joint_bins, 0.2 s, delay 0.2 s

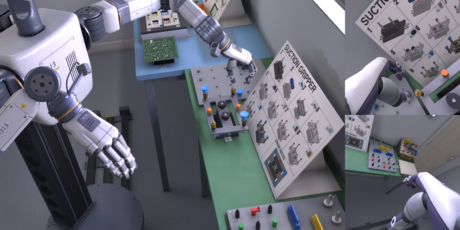R joints 89 63 -55 123 76 -99 54, 478 -262 1129, 0 0 -100, 100 0 0, 96, tips 15 -12 123, 21 106 124, 4 106 125, -13 107 122, -28 104 102. L joints 85 69 -88 111 53 -74 70, 563 371 942, 0 0 -100, -91 -40 0, 34, tips 15 -22 125, 24 -71 126, 6 -72 126, -10 -40 66, -21 -39 60. Torso joints 657. Base. Camera 934 -709 1754, -40 65 -64, 89 45 -10

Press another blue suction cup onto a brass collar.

128 128 128 128 128 128 128 255 128 128 128 128 128 128 128 128 128 128 128 128 128 128 128 128 130 113 126 120 142 135 103 128 128 128 128 128 128 128 128 128 128 128 128 128 128 128 128 128 128 128
